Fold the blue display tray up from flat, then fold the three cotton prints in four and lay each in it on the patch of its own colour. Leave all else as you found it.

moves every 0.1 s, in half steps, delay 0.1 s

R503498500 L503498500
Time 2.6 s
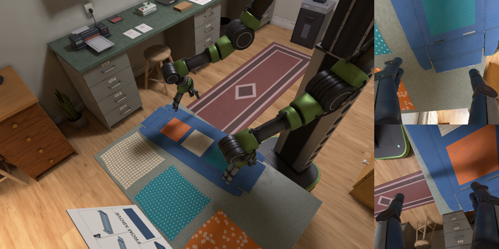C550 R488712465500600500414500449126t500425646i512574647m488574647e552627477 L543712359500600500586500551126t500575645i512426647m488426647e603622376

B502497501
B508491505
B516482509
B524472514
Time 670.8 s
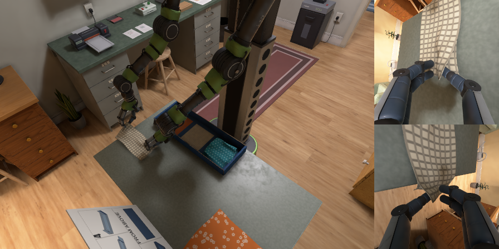C550 R403730446467579449443440444017t500482645i512516647m488516647e466632515 L440730408431572495557560556017t500517645i512484647m488484646e530631437

Rt500499500 L500500503t500502500m500498500
R501500507 L504498505
R506500513 L511498509
R511500519 L518498511
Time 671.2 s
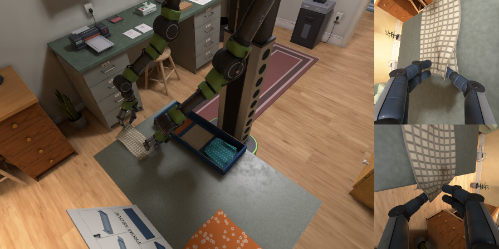C550 R403729446467580449443440444020t500481645i512518646m488518647e467633516 L441729408431572495557559556020t500519645i512482647m488482647e531631437

R515498524 L523498515
R519496529 L528496518
R520492530 L532490520
R520484530 L532482520
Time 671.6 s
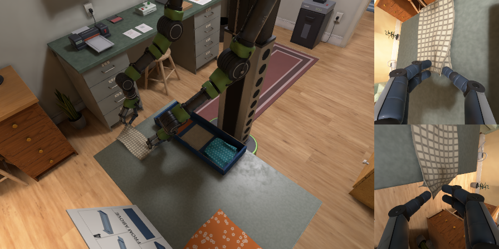C550 R406728451467579449443440444020t500481645i512518646m488518647e472635520 L446728410431572495557560556020t500519645i512482647m488482647e538635440

R519474529 L530472519
R515462524 L524460516
R512454521 L520454514
R507464515 L513462510
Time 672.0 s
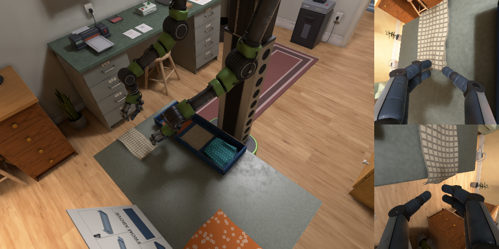C550 R409723454467579449443440444020t500481645i512518646m488518647e478638525 L450723412431572495557560556020t500519645i512482647m488482647e546638445

hold
R500494506
hold
hold
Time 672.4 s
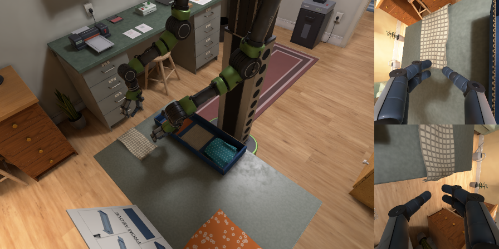C550 R410720455467579449443440444020t500481645i512518646m488518647e480639527 L451720413431572495557560556020t500519645i512482647m488482647e548638446

hold
hold
hold
hold
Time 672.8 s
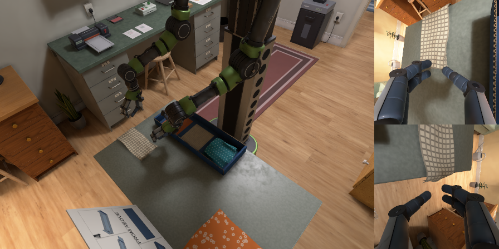C550 R410720455467579449443440444020t500481645i512518646m488518647e480639527 L451720413431572495557560556020t500519645i512482647m488482647e549638446

R494492502496490501500t500491500i500509500m500509500 L493490501495512497500t500508500i500491500m500491500
R488480505493480501500t500487500i500513500m500513500 L487478500491522492500t500517500i500483500m500483500
R484470506490474501500 L480468498488532489500t500523500i500477500m500477500
R482466507488470502500 L479464500487534485500m500482500
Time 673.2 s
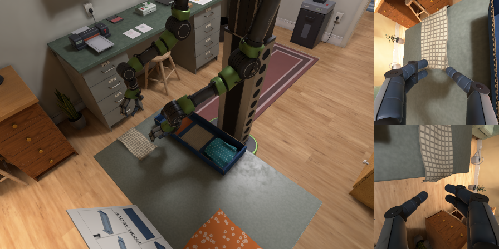C550 R408716455472577443449438441043t500469646i512529646m488529647e479639527 L449717413433574499565560546057t500538646i512464647m488464647e546638445

R482466507488470502500 L479464500487536485500
R484466506490470503500 L479462500487536485500
R483466504490470503500 L480462501487536485500
R483466504490470503500 L479462503486536486500
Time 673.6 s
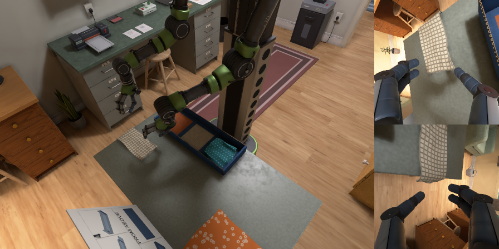C550 R406711455480574436459434437046t500468645i512531646m488531647e478638528 L446711412439579506576557530069t500544645i512458647m488457647e540636443

R481464506488470502500 L477462501486536486500
R481464506488470502500 L479464500486536486500
R482466507488470502500 L479462500487534485500
R484466506490470503500 L477464501487536485500
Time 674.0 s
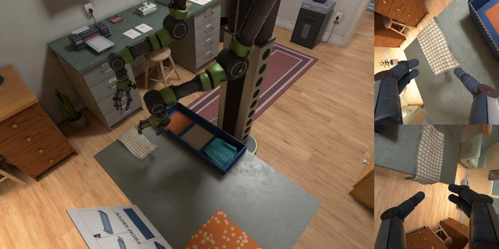C550 R404705455490570429470430435046t500468645i512531646m488531647e475638528 L443705412447584511584553510069t500544645i512458647m488457647e533633441

R481466506490470503500 L477462501487536485500
R481466506490470503500 L477462501486536486500
R482466507488470502500 L479462503486536486500
R484466506488470502500 L479462503486536486500
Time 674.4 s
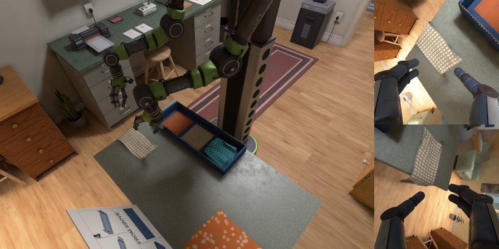C550 R401699456501565424482426436046t500468645i512531646m488531647e471637528 L440699412456589514588546489069t500544645i512458647m488457647e526630440

R483464504488470502500 L477462501488536486500
R483466504490470503500 L477464501487534485500
R480464504490470503500 L477464501487534485500
R481466506490470503500 L477462501486536486500
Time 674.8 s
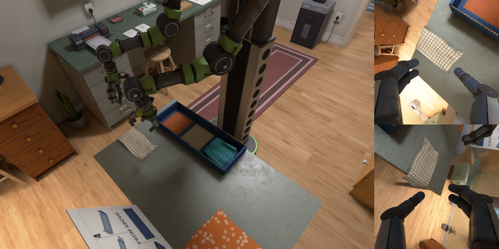C550 R399693456513561422494422438046t500468645i512531646m488531647e466635527 L437693412466593515587537468069t500544645i512458647m488457647e519625440

R481466506488468502500 L479464503486536486500
R483466504488468502500 L479462503486536486500
R483466504488470502500 L477464501486536486500
R483466504490470503500 L477464501486536486500
